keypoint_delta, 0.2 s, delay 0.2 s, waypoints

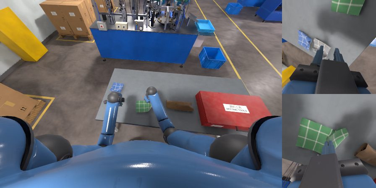R 79 799 416, 1 99 15, 83 -9 54, 2. L -176 731 380, -1 93 37, 3 37 -93, 37. Base. Head 0 58. Camera 1682, 0 85 53, 100 0 0

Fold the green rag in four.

R490501490506498514496497513 L493494510500500491500504492 B500500500 E504500
